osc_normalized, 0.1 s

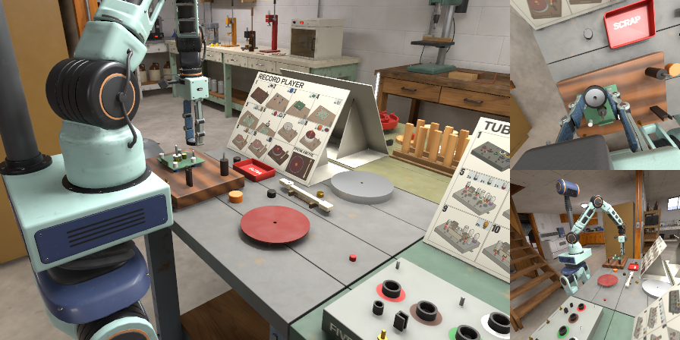R 389 347 118, -1 1 -100, 0 -100 -1, 50. Base. Camera -134 -642 487, 56 73 -40, 79 -61 0

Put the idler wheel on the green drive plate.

[0.000, 0.000, 0.000, 0.000, 0.000, 0.000, 0.41, 0.000, 0.000, 0.000]
